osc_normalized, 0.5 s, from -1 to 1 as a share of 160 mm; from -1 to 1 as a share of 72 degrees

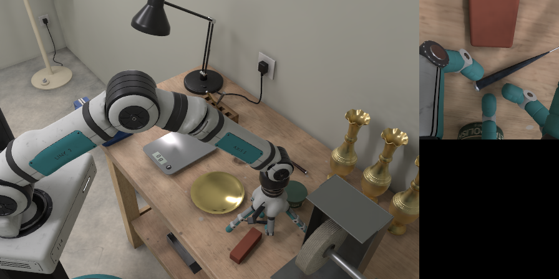R 662 184 9, 0 -1 -100, -10 100 -1, 30, tips 0 -23 133, 112 -36 129, 13 19 133, -13 18 133, -111 -36 131. Camera 574 -495 986, -9 72 -69, 99 11 0

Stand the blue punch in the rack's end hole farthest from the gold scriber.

[0.003, 0.003, -0.049, 0.000, 0.000, 0.000, 0.72, 0.000, 0.028, 0.000, 0.000, 0.000, 0.000, -0.016, -0.026, 0.000, 0.016, -0.023, 0.000, 0.000, 0.000, 0.000]
